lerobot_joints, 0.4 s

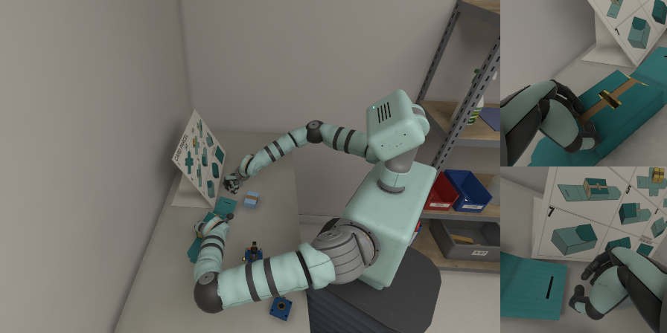R joints 86 27 -98 69 74 -57 105, 602 -35 53, -5 16 -99, 99 -14 -7, 4, tips 15 27 90, 15 52 91, 5 37 62. L joints 55 57 -73 99 44 -48 107, 538 180 30, 7 -37 -93, -99 -16 -1, 11, tips 16 -23 88, 15 -56 90, 5 -37 61. Torso joints 306. Base. Camera -22 689 958, 46 -64 -62, -80 -60 3
{"right_j1.pos": 86.4, "right_j2.pos": 27.0, "right_j3.pos": -98.3, "right_j4.pos": 68.6, "right_j5.pos": 74.3, "right_j6.pos": -56.6, "right_j7.pos": 105.4, "right_grip.pos": 5, "right_thumb_x.pos": 14.8, "right_thumb_y.pos": 27.1, "right_thumb_z.pos": 90.2, "right_index_x.pos": 15.2, "right_index_y.pos": 51.6, "right_index_z.pos": 91.4, "right_middle_x.pos": 5.3, "right_middle_y.pos": 36.5, "right_middle_z.pos": 62.3, "left_j1.pos": 55.3, "left_j2.pos": 57.3, "left_j3.pos": -73.3, "left_j4.pos": 98.6, "left_j5.pos": 44.2, "left_j6.pos": -48.4, "left_j7.pos": 106.7, "left_grip.pos": 14, "left_thumb_x.pos": 15.6, "left_thumb_y.pos": -22.9, "left_thumb_z.pos": 88.4, "left_index_x.pos": 14.9, "left_index_y.pos": -56.4, "left_index_z.pos": 90.1, "left_middle_x.pos": 5.2, "left_middle_y.pos": -36.7, "left_middle_z.pos": 61.3, "t1.pos": 306.2, "forward.pos": 0.0, "left.pos": 0.0, "turn_left.pos": 0.0}

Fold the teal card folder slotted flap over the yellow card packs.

{"right_j1.pos": 80.4, "right_j2.pos": 29.5, "right_j3.pos": -97.4, "right_j4.pos": 65.8, "right_j5.pos": 69.9, "right_j6.pos": -36.1, "right_j7.pos": 82.7, "right_grip.pos": 5, "right_thumb_x.pos": 14.4, "right_thumb_y.pos": 26.7, "right_thumb_z.pos": 91.0, "right_index_x.pos": 15.2, "right_index_y.pos": 51.5, "right_index_z.pos": 91.2, "right_middle_x.pos": 5.3, "right_middle_y.pos": 36.5, "right_middle_z.pos": 63.2, "left_j1.pos": 54.8, "left_j2.pos": 56.8, "left_j3.pos": -73.2, "left_j4.pos": 98.1, "left_j5.pos": 43.3, "left_j6.pos": -48.2, "left_j7.pos": 107.0, "left_grip.pos": 17, "left_thumb_x.pos": 14.2, "left_thumb_y.pos": -20.8, "left_thumb_z.pos": 90.3, "left_index_x.pos": 14.3, "left_index_y.pos": -57.4, "left_index_z.pos": 90.8, "left_middle_x.pos": 5.2, "left_middle_y.pos": -36.8, "left_middle_z.pos": 61.5, "t1.pos": 305.7, "forward.pos": 0.0, "left.pos": 0.0, "turn_left.pos": 0.0}
